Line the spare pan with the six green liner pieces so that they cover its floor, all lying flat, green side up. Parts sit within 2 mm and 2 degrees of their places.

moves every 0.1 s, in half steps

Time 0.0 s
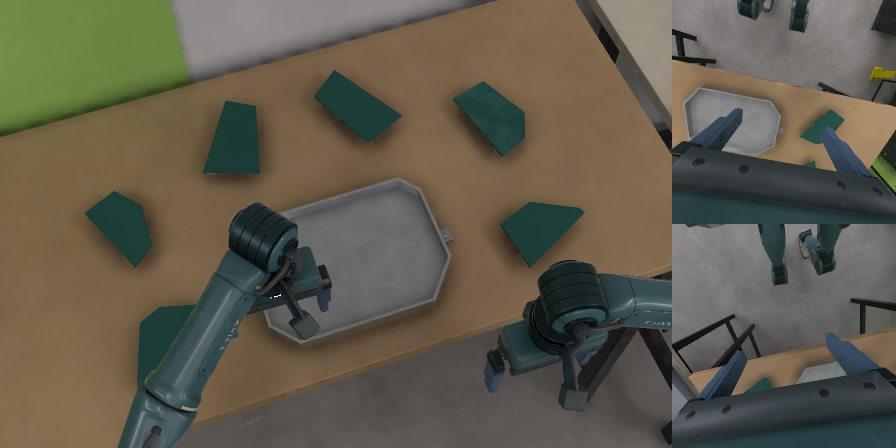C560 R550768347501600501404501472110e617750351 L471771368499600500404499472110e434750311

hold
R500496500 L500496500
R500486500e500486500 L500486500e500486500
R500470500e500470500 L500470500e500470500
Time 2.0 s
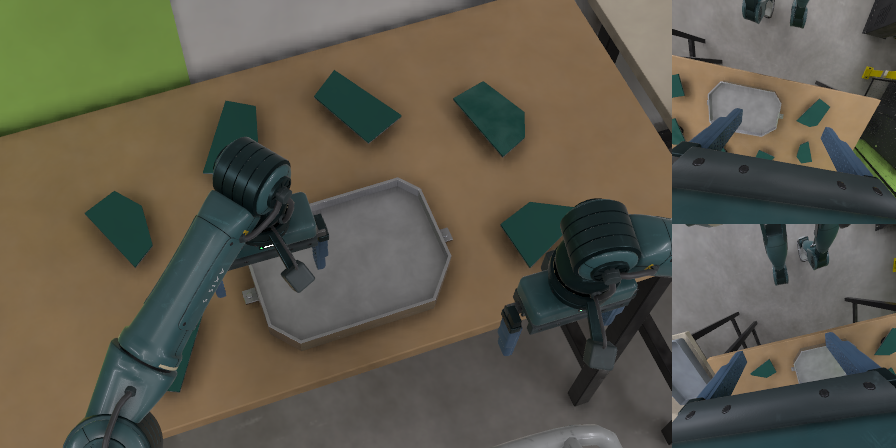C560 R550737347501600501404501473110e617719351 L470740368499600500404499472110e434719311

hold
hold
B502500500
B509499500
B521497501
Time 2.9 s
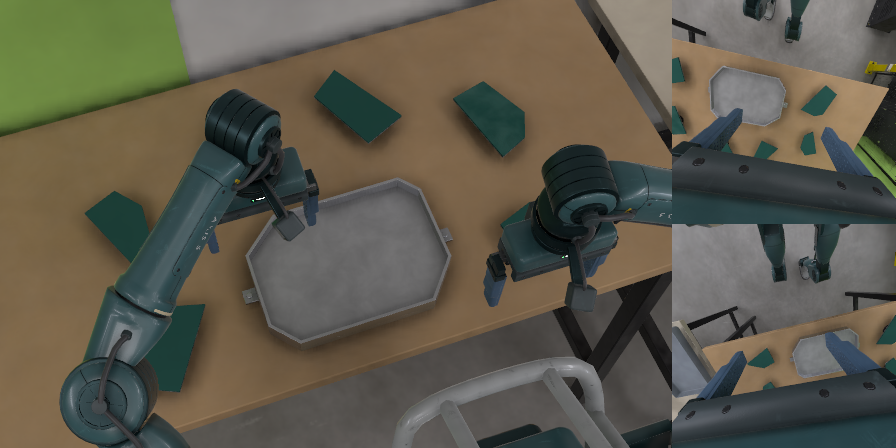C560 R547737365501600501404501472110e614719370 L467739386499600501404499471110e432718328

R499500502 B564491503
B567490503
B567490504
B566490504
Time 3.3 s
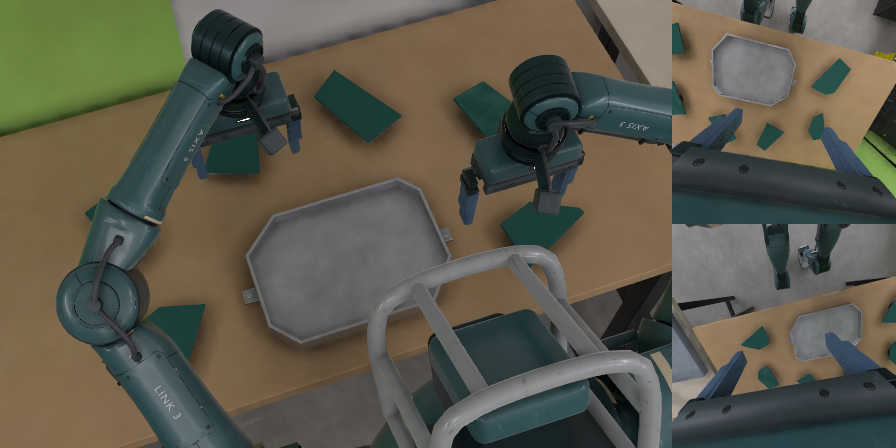C560 R542737393501600501404501471110e609719398 L462740413499600500404499470110e427718355

B562491503
B556492503
B547493502
B538494502
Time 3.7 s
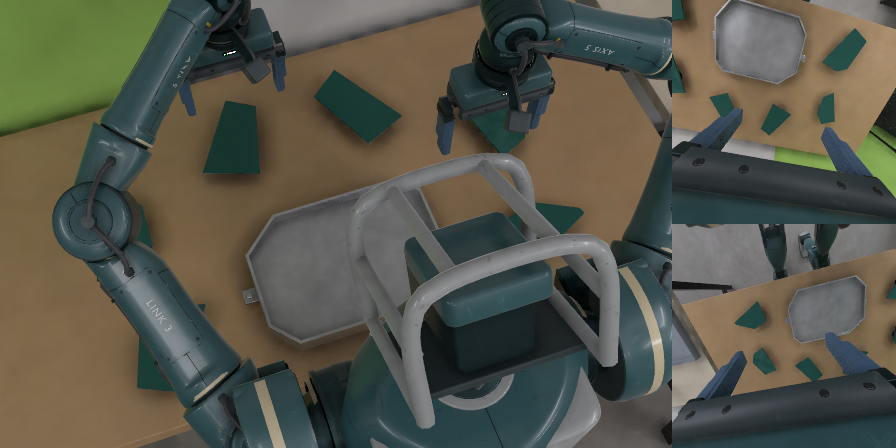C560 R538737417501600501405501470110e605718422 L458740436499600500405499470110e423718378

B527496501
B515498501
hold
hold
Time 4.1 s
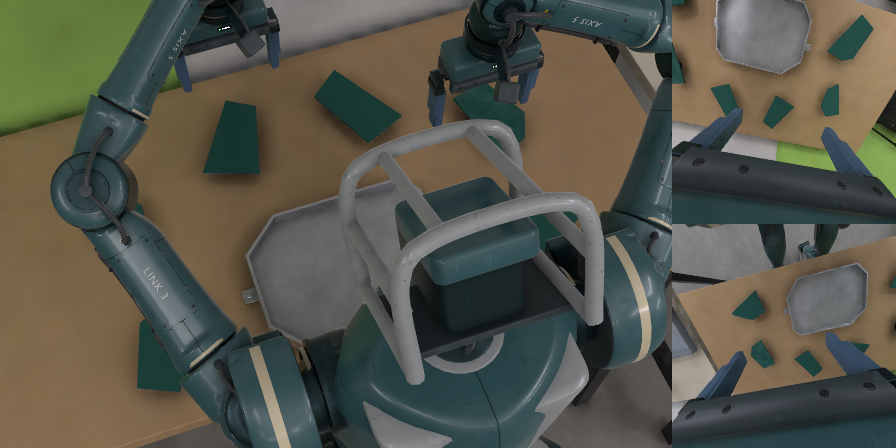C560 R536737425501600501405501470110e603719430 L456740444499600500405499469110e422718385

hold
hold
hold
hold
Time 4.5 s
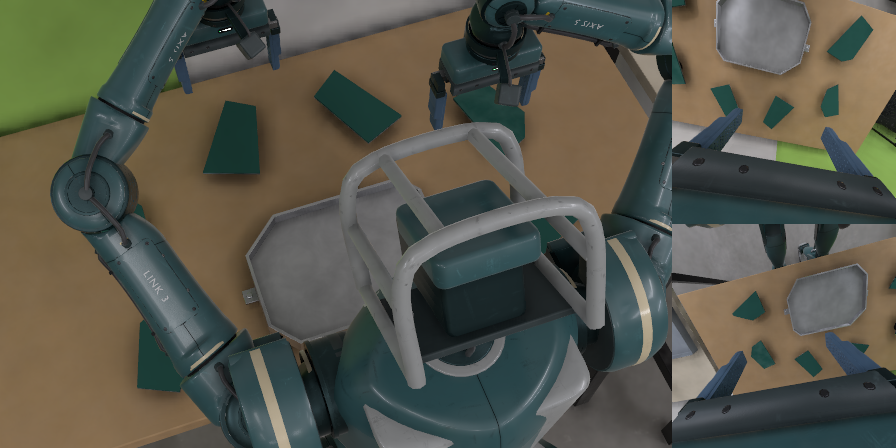C560 R536737424501600501405501470110e603718430 L456740443499600500405499469110e422718385

hold
R506508510e512500495 L498504495500494500489
R513520523500498500500e525498488 L495512488500484500500e486494483
R522534542500494500500e538502480 L486522476500468500500e473488467
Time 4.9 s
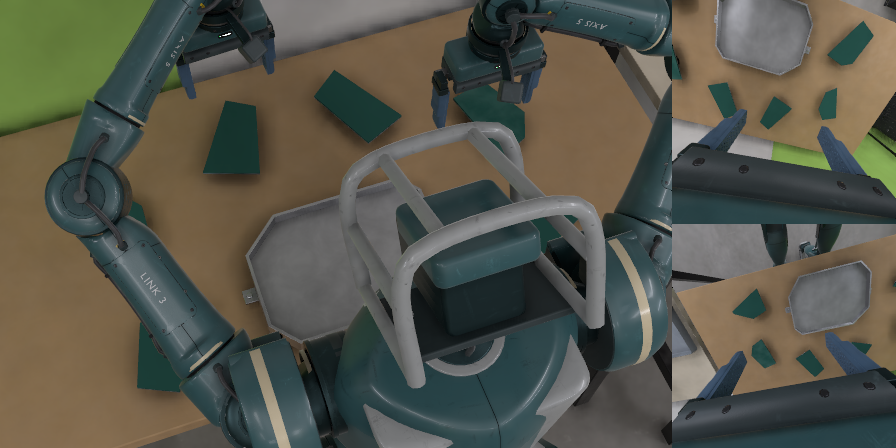C560 R538740427501600501405501469110e606718429 L456741442498600500408499462099e420718384

R531548560500492500500e547504478 L478528465500454500500e464480448
R540564577500492500500e548514479 L471538450500436500500e455478432
R542578585500490500500e544532490 L468546439500422500500e449488426
R541590587502490501500e536548501 L463554430501412498500e443506425
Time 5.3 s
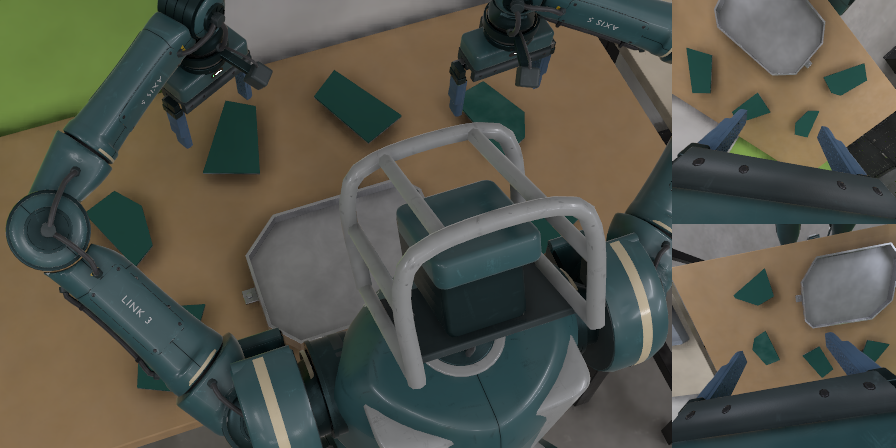C560 R546754443501600500407501462110e615722425 L449750431498600500436499423099e412715371

R540598588502490501500e528556507 L459558425499408497500e443518425
R542604589500490500500e524556506 L458560422498406499500e447524423
R546606591500488500500e519552506 L460562423498406499500e453530424
R546608587503490499500 L462570429500406500500e457536424
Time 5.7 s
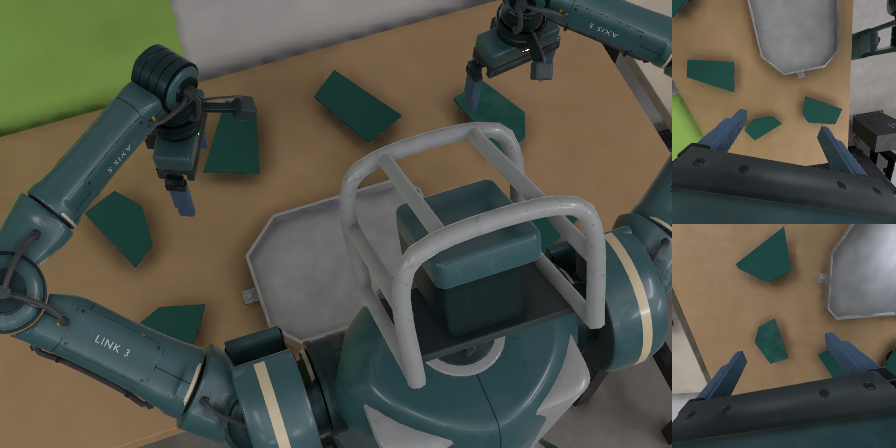C560 R555775462500600500411500455110e620733427 L441763415500600499498499400099e400719355

R544608581503490499500 L462578429500404500500e461542426
R536604572502490501500 L463582430500406500500e463552427
R531600563502492501500e499544511 L464582428498406499500e465562426
R520594543 L462582429498406499500e472568423
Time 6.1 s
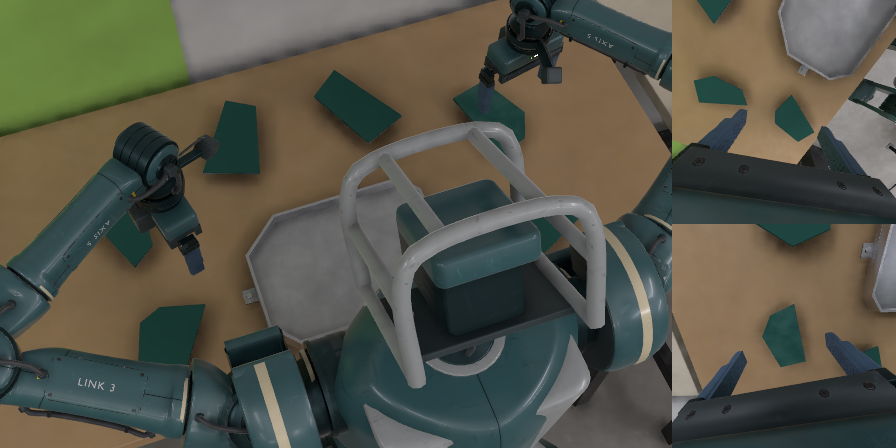C560 R563797476500600500413501450110e621742428 L433780400501600499561499421099e392730339

R509582525 L461578430498406499500
R500564512 L462576431499412502500
R500550504 L468574434499418502500
R499532502500500500500 L475570445500432500500
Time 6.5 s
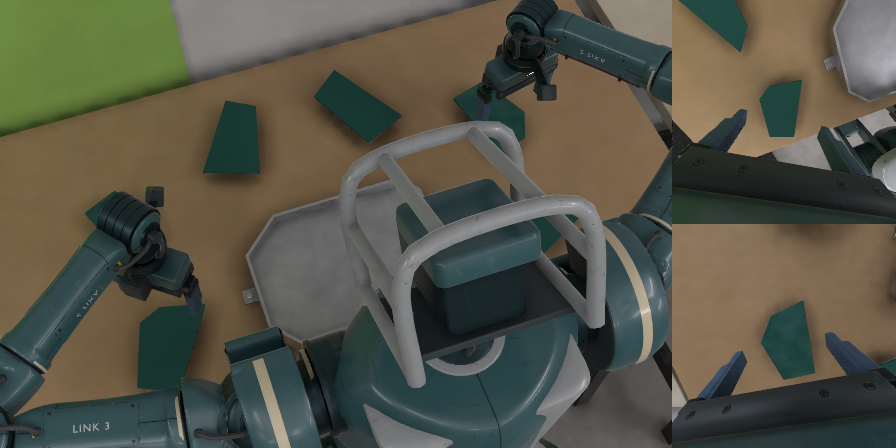C560 R563810478500600501413501450110e620747430 L425796386501600500596499471099e390745322

R501516503 L480566457500448500500
R501506503 L487560474500468500500
R502504501 L493554487500482500500
L497542496
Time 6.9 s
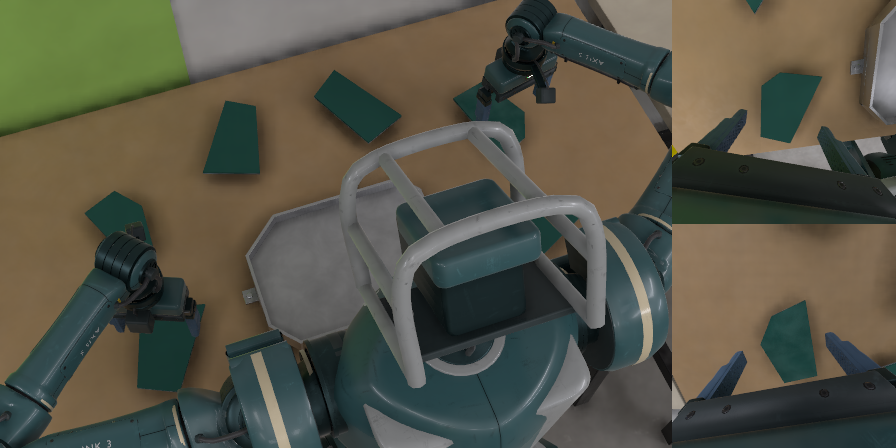C560 R563811478501600501413501450110e620748430 L423808381501600500600499492099e391753313

L498530499
L498518499
L500512500
L500508500
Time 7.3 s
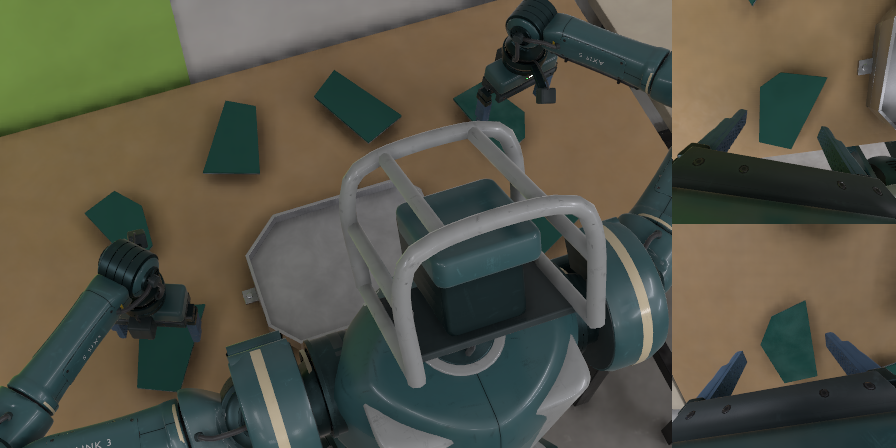C560 R563811478501600501413501450110e620748430 L423812381501600500600499492099e391754313

hold
hold
hold
L500506500
L499514497
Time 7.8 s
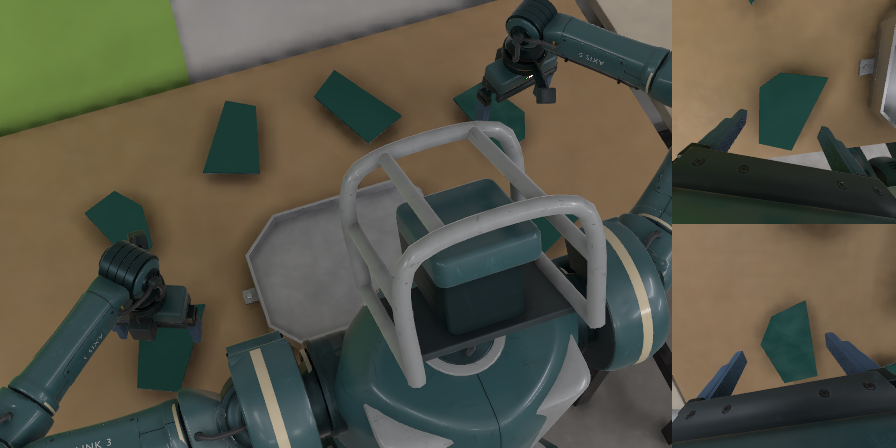C560 R563811478500600501413501450110e620748430 L423813381501600500600499492099e391754313

L499524490
L498530487497500501500
L500534491
L498534499500500500500
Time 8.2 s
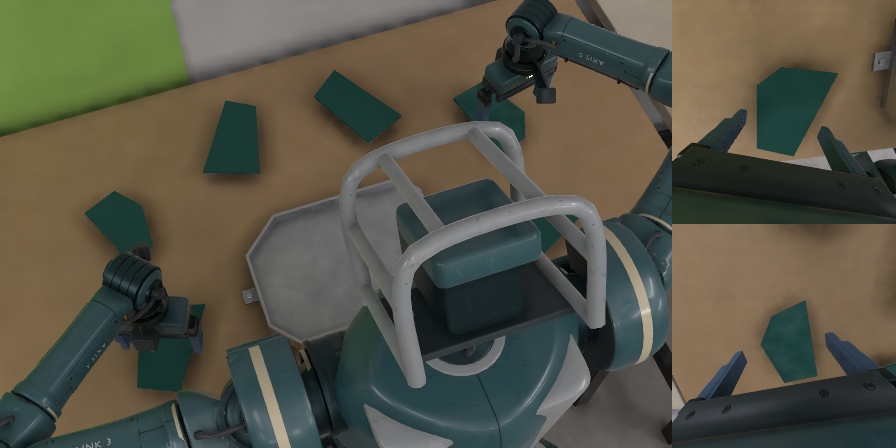C560 R563811478500600501413501450110e620748430 L422818379501600499600499492099e391754312

L500526500
L500516500
L500508500
L499506502
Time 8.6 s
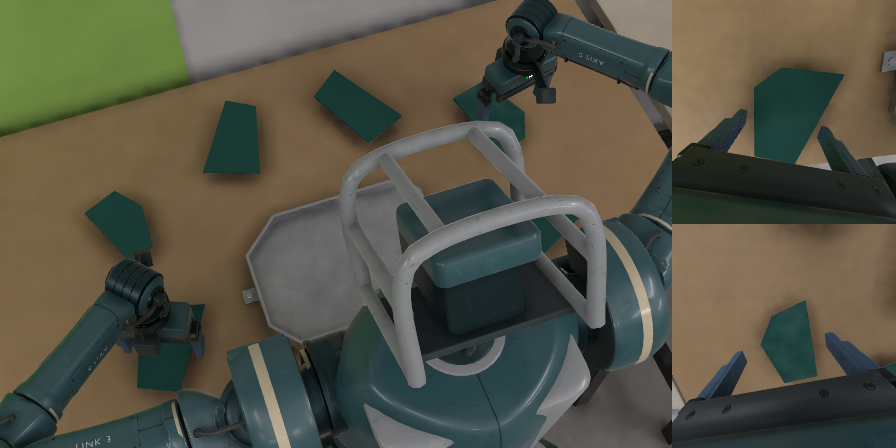C560 R563811478501600501413501450110e620748430 L422823379501600499600499492099e391754312

hold
hold
hold
L500500500500500500481
hold
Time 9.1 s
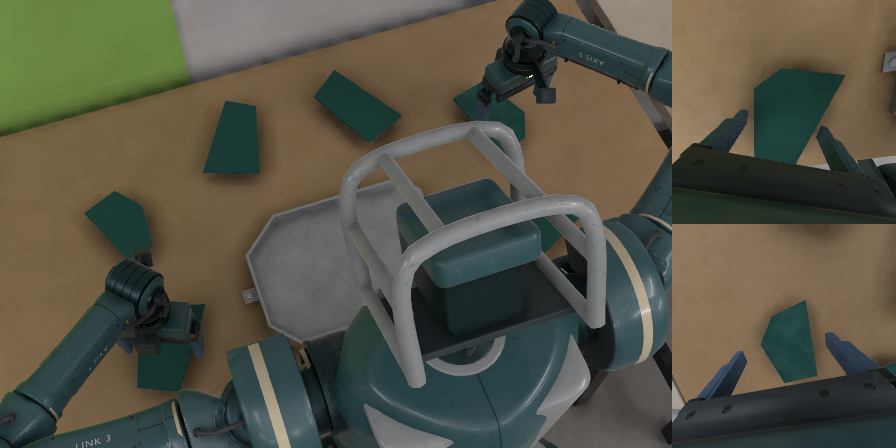C560 R563811478501600501413501450110e620748430 L422823379501600499600499492092e391754313

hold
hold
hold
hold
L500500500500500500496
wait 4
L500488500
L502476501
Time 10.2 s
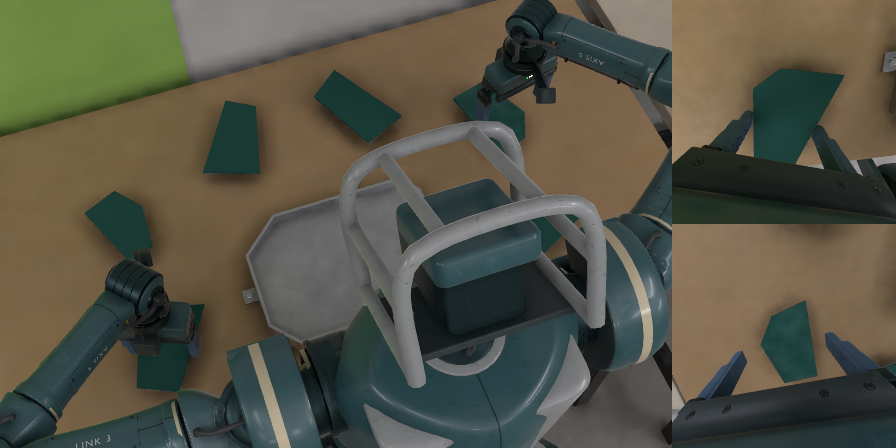C560 R563811478501600501413501450110e620748430 L422822379501600499600499492083e391754312

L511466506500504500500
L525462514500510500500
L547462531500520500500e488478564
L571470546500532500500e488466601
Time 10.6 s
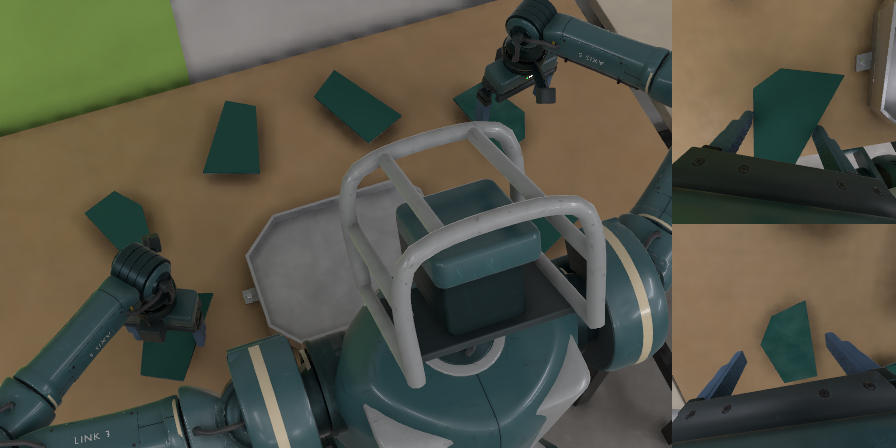C560 R563811478501600501413501450110e620749430 L427815382501600499599499485083e390752318

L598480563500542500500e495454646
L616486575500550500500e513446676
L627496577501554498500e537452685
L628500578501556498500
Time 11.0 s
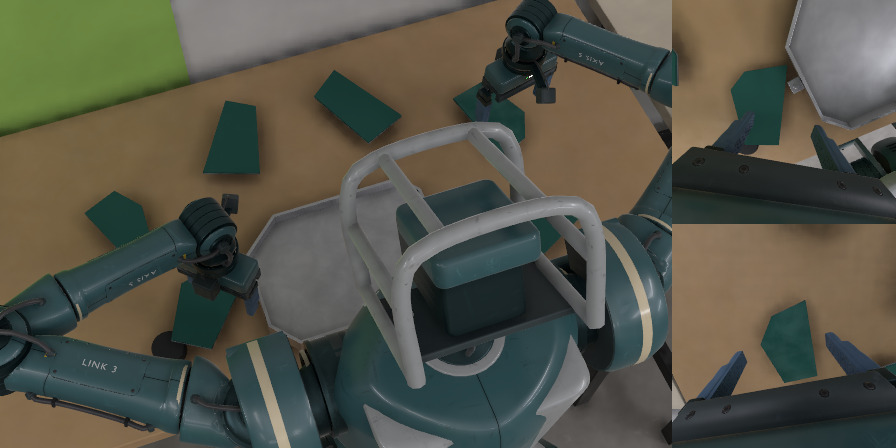C560 R563811478501600501413501450110e620749430 L450812397500600499588499452079e392742352

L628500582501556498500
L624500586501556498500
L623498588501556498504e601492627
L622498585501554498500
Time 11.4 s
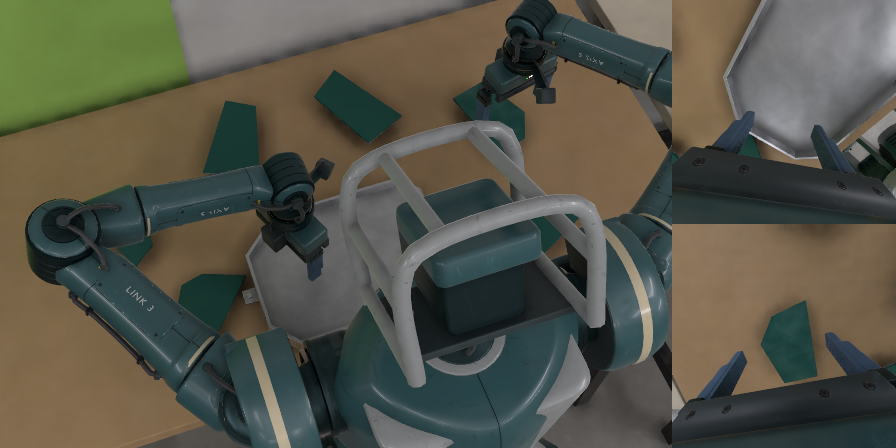C560 R563811478501600501413501450110e620748430 L476812414500600498562499422080e410739384

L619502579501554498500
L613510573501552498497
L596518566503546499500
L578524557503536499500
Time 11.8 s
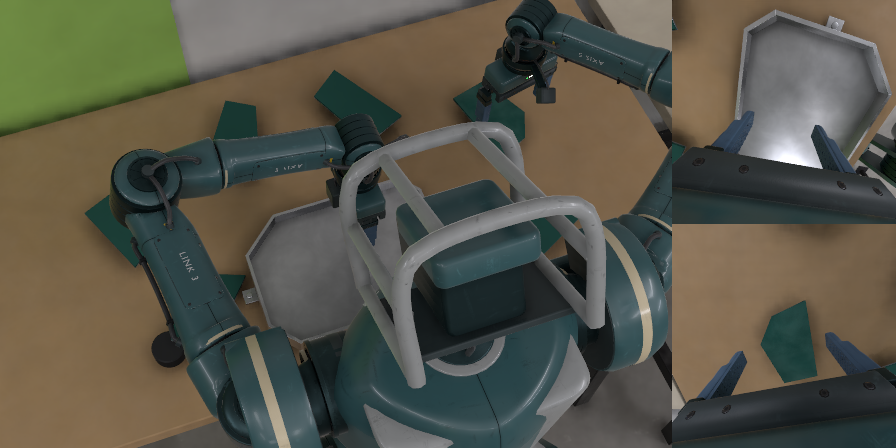C560 R563811478501600501413501450110e620749430 L500813429500600498530498405080e432742401

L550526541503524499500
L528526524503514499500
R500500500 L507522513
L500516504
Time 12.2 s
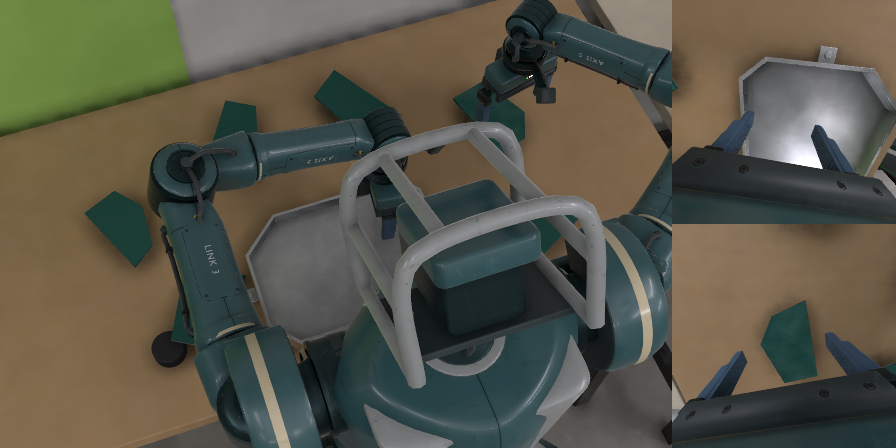C560 R563811478501600501413501450110e620749430 L508818435500600499518499402080e441746405

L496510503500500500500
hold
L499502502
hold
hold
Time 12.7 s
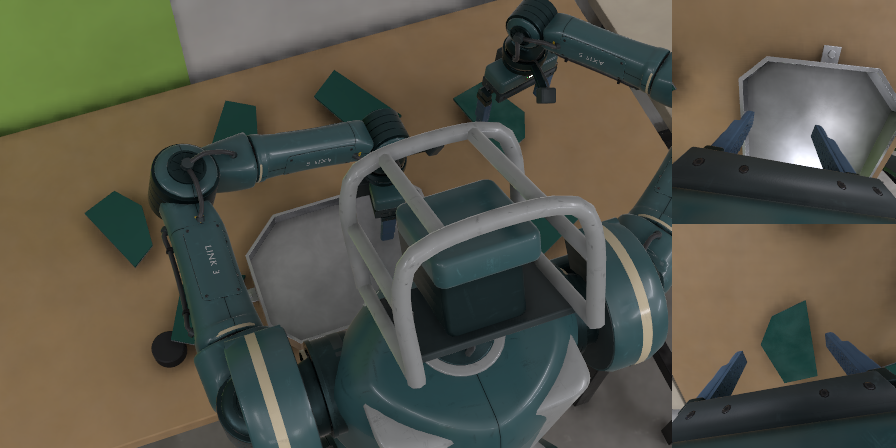C560 R563811478501600501413501450110e620749430 L507820435500600499518499402080e441747405

L496490498500498500518
L489478494500494500500
L466464483501484503500
L438458472499472506500e449460472
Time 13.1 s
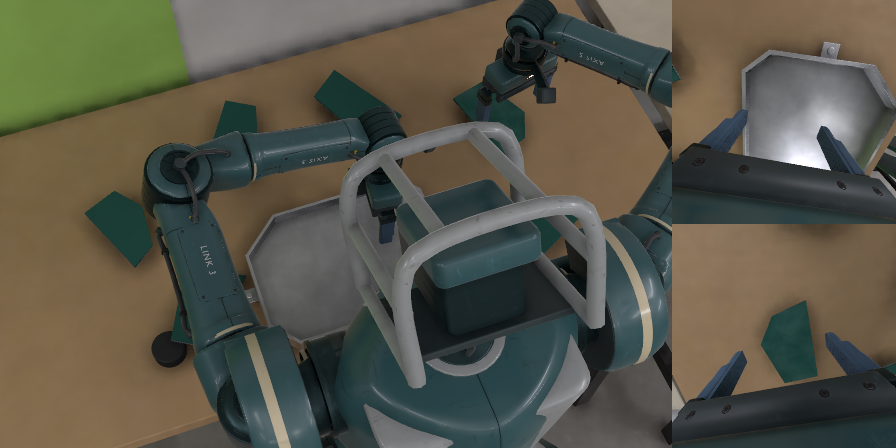C560 R564811478500600501413501450110e620749430 L504816434499600499523499403098e438744403

L408456460496458507500e427456458
L388462450495448509500
L378476444495442509500
L374492438492438510500
